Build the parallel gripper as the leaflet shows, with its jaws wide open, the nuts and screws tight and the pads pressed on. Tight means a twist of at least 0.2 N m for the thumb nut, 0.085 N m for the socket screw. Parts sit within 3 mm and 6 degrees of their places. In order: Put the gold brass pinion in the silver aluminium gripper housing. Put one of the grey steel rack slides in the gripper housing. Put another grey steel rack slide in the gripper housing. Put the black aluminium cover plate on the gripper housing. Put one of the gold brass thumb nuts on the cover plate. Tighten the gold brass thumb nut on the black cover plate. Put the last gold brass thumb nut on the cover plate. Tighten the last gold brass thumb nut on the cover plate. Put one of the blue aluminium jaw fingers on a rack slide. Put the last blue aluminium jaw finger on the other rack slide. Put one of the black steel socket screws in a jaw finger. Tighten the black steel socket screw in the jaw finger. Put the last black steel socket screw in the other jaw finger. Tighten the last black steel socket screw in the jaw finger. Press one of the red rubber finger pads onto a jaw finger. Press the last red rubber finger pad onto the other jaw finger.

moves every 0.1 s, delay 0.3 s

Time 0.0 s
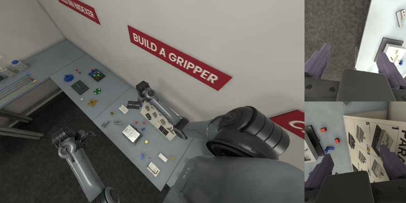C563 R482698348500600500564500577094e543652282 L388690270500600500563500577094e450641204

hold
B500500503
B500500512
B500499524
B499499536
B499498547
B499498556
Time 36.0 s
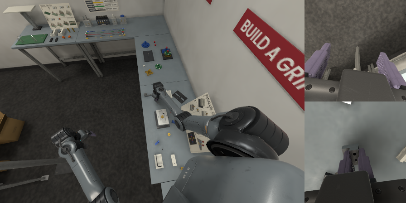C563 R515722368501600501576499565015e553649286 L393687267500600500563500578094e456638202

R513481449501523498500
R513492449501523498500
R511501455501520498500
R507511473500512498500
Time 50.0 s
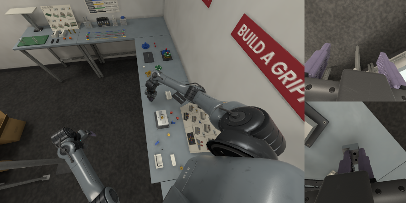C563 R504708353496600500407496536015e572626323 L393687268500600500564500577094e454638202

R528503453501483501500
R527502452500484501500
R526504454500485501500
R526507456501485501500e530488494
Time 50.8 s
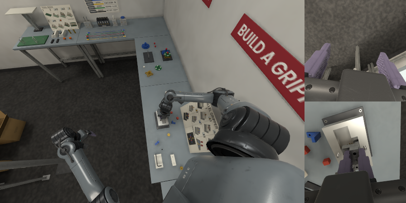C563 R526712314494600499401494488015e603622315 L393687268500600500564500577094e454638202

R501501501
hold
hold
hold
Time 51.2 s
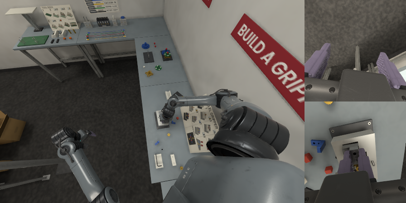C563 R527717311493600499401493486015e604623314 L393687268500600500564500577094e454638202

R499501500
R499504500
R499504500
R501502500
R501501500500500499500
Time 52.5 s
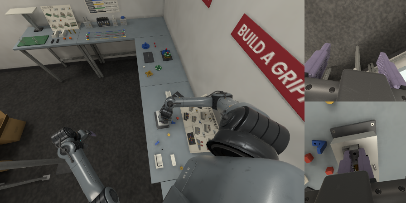C563 R527721311500600500401500486015e599627313 L393687268500600500564500577094e454638202

R500504500
R500503500
hold
hold
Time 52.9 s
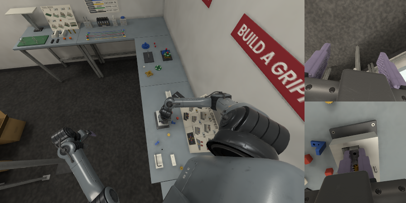C563 R527722311500600500401500486015e598627313 L393687268500600500564500577094e454638202

R500499500
hold
hold
hold
R500500500500500500511
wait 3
R500497500
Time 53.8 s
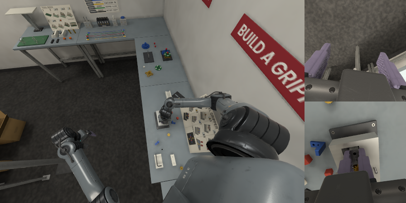C563 R527723311500600500401500486020e598627313 L393687268500600500564500577094e454638202

R500487501
R503480509
R509484529
R514492547500500500540
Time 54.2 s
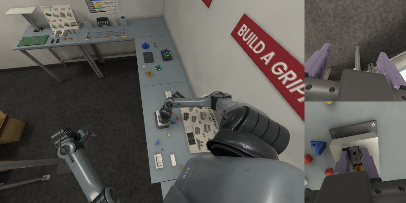C563 R527720311500600500401500486026e598626313 L393687268500600500564500577094e454638202

R516498554500500500540
R517501554500500500540
R519504554500500500540
R521506554500500500540
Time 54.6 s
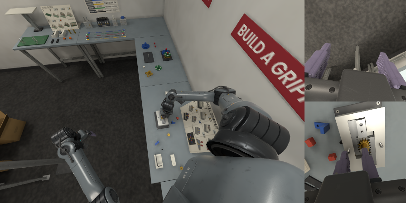C563 R533716332500600500401500486026e601619319 L393687268500600500564500577094e454638202

R524507553501500500540
R525507550501500500540
R528508549500500500532
R531509547
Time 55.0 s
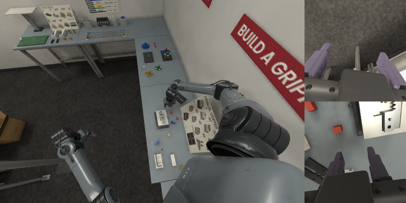C563 R541718352500600500401500486062e601615323 L393687268500600500564500577094e454638202

R536511542
R540512536501502500500
R543512528501508500500
R541511520501517499500
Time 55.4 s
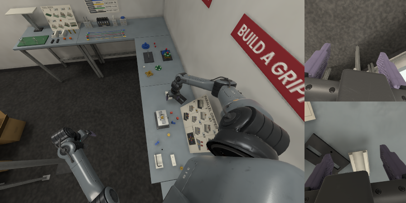C563 R558723375499600499401499486094e597613326 L393687268500600500564500577094e454638202

R528507511500532499500
R514504505500545500500
R508503502500549500500
R506502501500549499500e499511491
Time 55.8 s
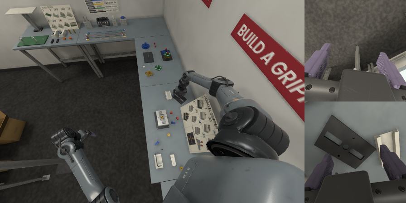C563 R572727382500600500403500523094e594614327 L393687268500600500563500577094e454638202

R504501501500550499500
R503501500500550500500
R502500501500549500500
R502501500500549500500
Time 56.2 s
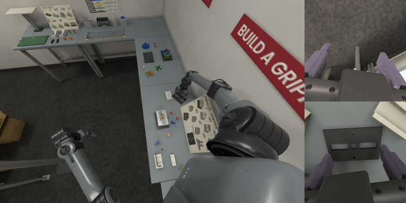C563 R575728383500600500446500584094e594619324 L393687268500600500564500577094e454638202

R502501500500550500500
R502501500500549500500
R501500501500548499500
R502501500500545499500
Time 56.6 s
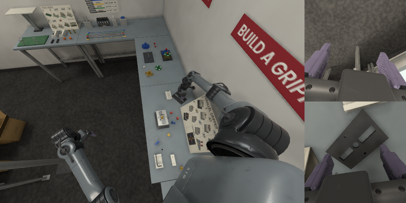C563 R576728383500600500519500598094e593622321 L393687268500600500564500577094e454638202

R501501500500534500500
R501500500500522500500
R500499501500511500500
hold
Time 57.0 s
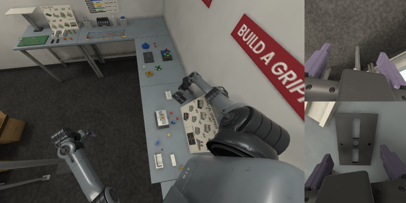C563 R576728383500600500568500574094e593625318 L393687268500600500564500577094e454638202

hold
R500501500 L500501500
R500507500e500508498 L500507500e500507500
R500515500e501517498 L500515500e500515500
R500521499e501521499 L500520499e500521500
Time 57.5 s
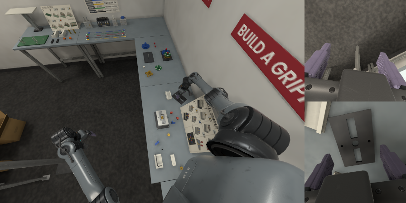C563 R576728383500600500575500566094e592625318 L393687268500600500564500577094e454638202

R500520501e501521500 L500519500e500521500
R500515501e501516499 L500515500e500517500
R500507500e501508499 L500507500e500508500
R500501500
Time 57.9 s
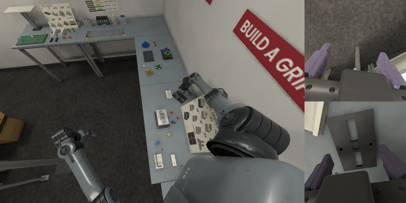C563 R576732385500600500574500568094e592630319 L393691267500600500562500578094e456642202

hold
hold
hold
hold
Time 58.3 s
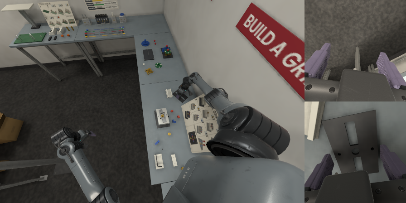C563 R574730385500600500575500566094e590628320 L390688271500600500564500577094e451640205

R499500501e497509491
Re493516485
R500502498500500500500e492517483
Re491516483
Re489516483
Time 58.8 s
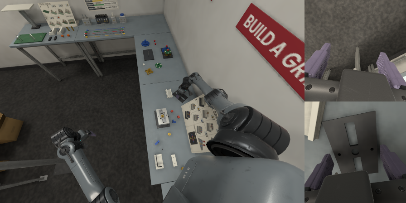C563 R574730386500600500575500566094e588631316 L390688272500600500564500577094e451640205

Re487516484
Re486515484
Re485514484
Re484512485
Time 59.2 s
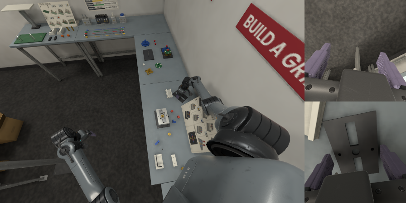C563 R574730385500600500575500566094e583638309 L390689271500600500564500577094e451640205

Re483511487
Re484509489
Re484507491
Re484505493
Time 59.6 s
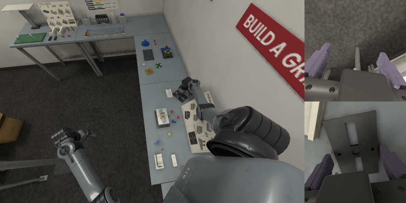C563 R574730385500600500575501566094e576644303 L390688271500600500564500577094e451640205

R499500501e485504495
Re485503497
hold
hold
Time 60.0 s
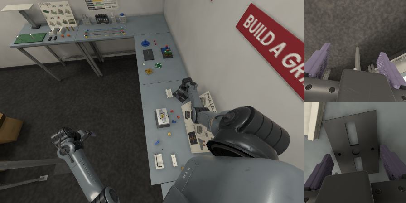C563 R574730385499600500575501566094e569646300 L390689271500600500564500577094e451640205

hold
hold
hold
hold
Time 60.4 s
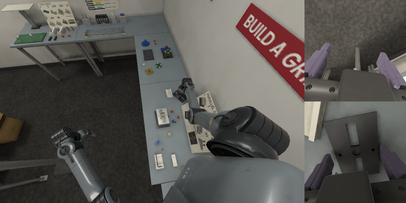C563 R574730385500600500575500566094e567646300 L390689271500600500564500577094e451640205

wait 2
R500501500
R501503500
R501505500
R500505500
R500506500
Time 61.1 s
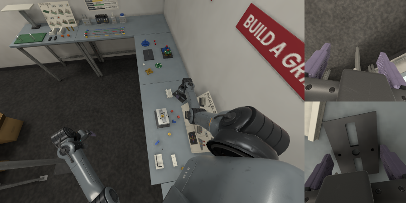C563 R574731385500600500575500566094e567646300 L390689271500600500564500577094e451640205

R500506500
R500505500e496500501
R500504500e496500500
Re499500500
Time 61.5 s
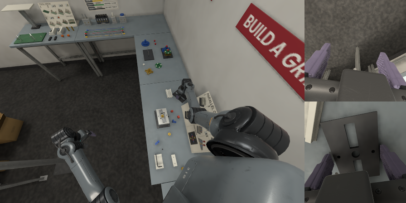C563 R574733385500600500575500566094e567646301 L390689271500600500564500577094e451640205

hold
R500500500500500500486
hold
hold
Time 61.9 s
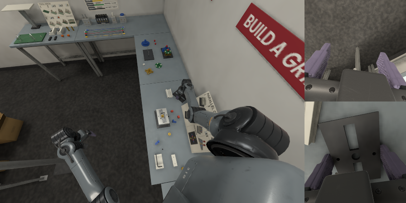C563 R574734385500600500575500566094e566646302 L390688271500600500564500577094e451640205

hold
hold
hold
R500486499
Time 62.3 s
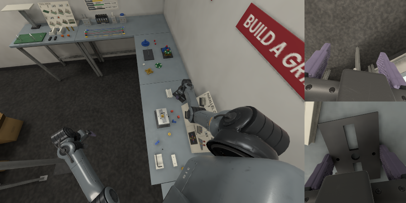C563 R574734385500600500575500566091e566646302 L390688271500600500564500577094e451640205

R497472496500501500500
R489463486500504500500
R479460474500507500500
R470464464500509500500
R466471460499511500500
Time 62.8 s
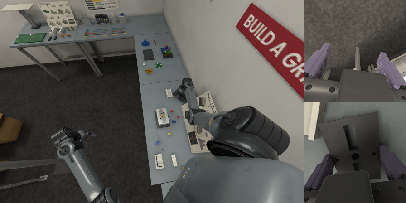C563 R573726384500600500576500565091e565649294 L390688271500600500564500577094e451640205

R463480456499512500500
R462488454499512501500
R461493452500513501500
R461494453500513500500
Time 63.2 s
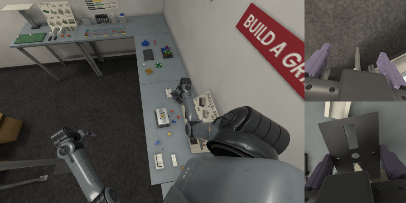C563 R560711368500600501585499553091e562654275 L390688271500600500564500577094e451640205

R461495452499513500500
R461497453499513500500
R460499453500512501500
R463501455500512501500
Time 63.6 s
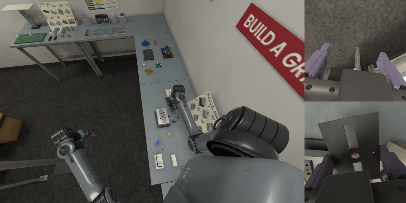C563 R543708347500600501593499535091e567654258 L390688271500600500564500577094e451640205

R472504466499509500500
R483506480499505500500
R492504491500503500500
R497502496500501500500
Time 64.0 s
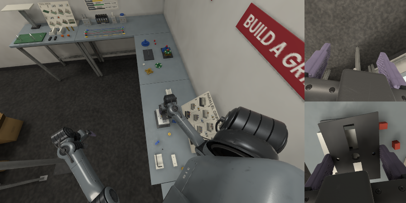C563 R526708327500600501598500518091e575653252 L390688271500600500564500577094e451640205

R500500500
hold
hold
hold
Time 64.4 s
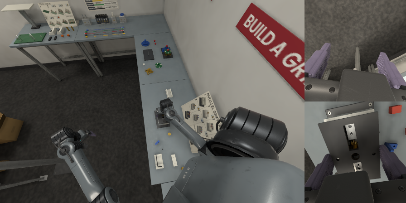C563 R523709324500600500599500514091e576653252 L390688271500600500564500577094e451640205

R500501501
R500502501
R500503501
R501503500
R500502500
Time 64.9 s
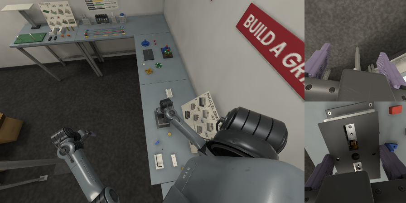C563 R523709324500600500599500514091e576653252 L390688271500600500564500577094e451640205

R500502500
R500502500
R500503500
R500504500
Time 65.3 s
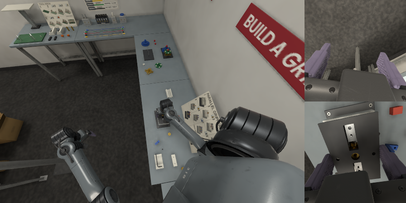C563 R523711324500600500599500514091e575653251 L390688271500600500564500577094e451640205

R500504500
R500504500
R500504500
R500504500
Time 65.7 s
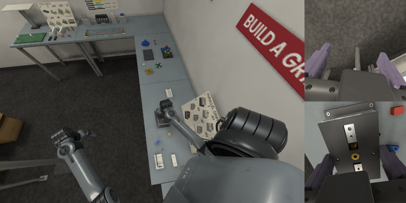C563 R523712324500600500599500514091e574653251 L390688271500600500564500577094e451640205

R500503500
R500502500
hold
hold
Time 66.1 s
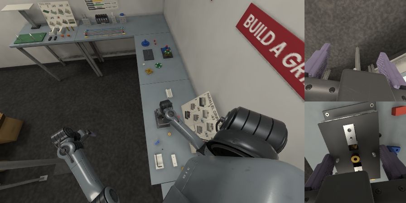C563 R523715324500600500599500514091e574653251 L390688271500600500564500577094e451640205

R500500500500500500500
hold
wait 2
R500500500500500500510
hold
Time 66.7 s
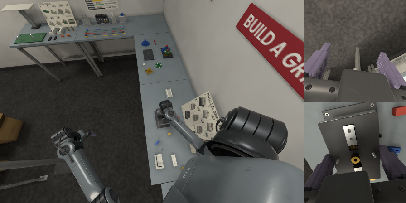C563 R523715324500600500599500514091e573653251 L390688271500600500564500577094e451640205

R500497500
R500489500
R500483500
R501482500
R500486500500500500500
R500493500
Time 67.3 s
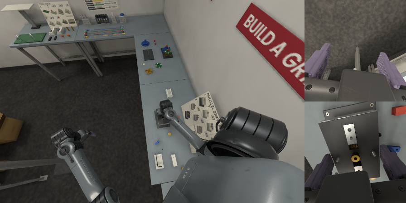C563 R523711324500600500599500514094e575653251 L390688271500600500564500577094e451640205

hold
hold
hold
B501503497
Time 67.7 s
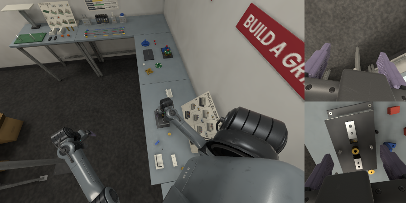C563 R523707324500600500599500514094e577652252 L390688271500600500564500577094e451640205

B503510490
B505518481
B508526472
B510533464
B513540457
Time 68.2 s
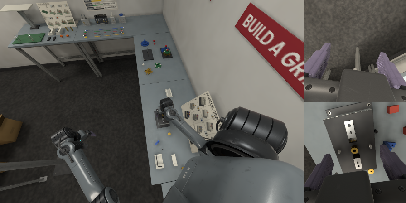C563 R523707323500600500599500513094e575652249 L389688272500600500565500576094e448640205

B515545450
B517551444
B519556439
B521559435
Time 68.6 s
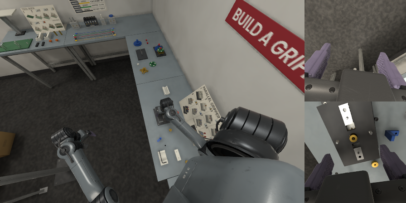C562 R524705322500600500599500512094e575651247 L390687272500600500565500576094e447639204

B522562432
L500500501 B523564429
B523565428
B523565428
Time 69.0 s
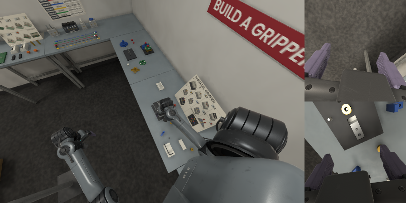C564 R522708314500600500600500508094e571653239 L386689269500600500568500573094e443641199

B523565429
B522563432
B521560434
B519556438
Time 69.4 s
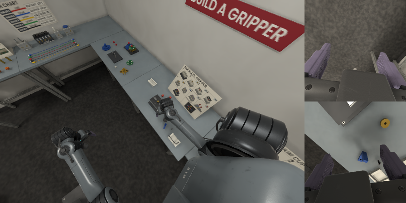C563 R522704315500600500600500510094e570650238 L386686268500600500567500574094e441638199

B518552443
B516547449
B513541455
B511534462
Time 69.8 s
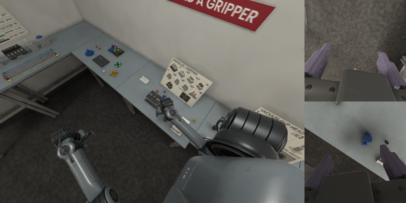C563 R525705320500600500599500510094e574650244 L390686273500600500567500574094e446638204

B509527470
B506520478
B503512487
hold
